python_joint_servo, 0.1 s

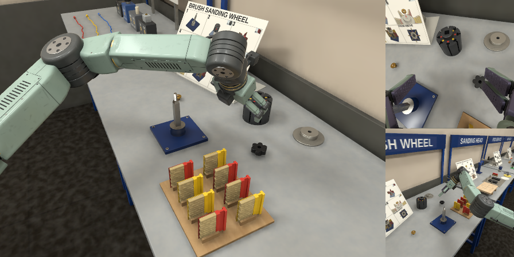R joints -40 110 85 86 109 94 -65, 885 53 999, 47 42 -78, 42 -88 -23, 120. Torso joints 597. Base. Camera 500 -479 1396, 33 73 -60, 90 -43 -2
arm.servo_j([-0.705, 1.926, 1.492, 1.508, 1.904, 1.643, -1.142])
arm.gripper.move(0.120)
torso.move(0.597)
base.move(0.000, 0.000, 0.000)

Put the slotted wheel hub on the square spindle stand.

arm.servo_j([-0.636, 1.896, 1.574, 1.399, 2.092, 1.575, -1.382])
